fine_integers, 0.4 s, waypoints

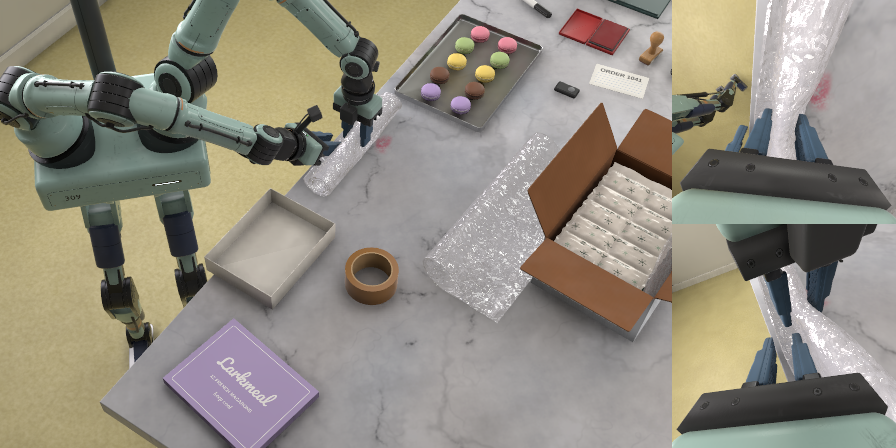R 121 462 932, -41 71 -57, 87 50 0, 25. L 122 519 948, 0 0 -100, 71 70 0, 34. Camera 1448 194 2392, -60 13 -79, 20 98 0
12110,46189,93246,-11224,-19397,-5832,2466,12189,51868,94751,-12054,-28965,3,3404

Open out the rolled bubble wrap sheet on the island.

12105,46196,92904,-11239,-19410,-5811,2473,13607,53251,94377,-12137,-29180,-898,7342
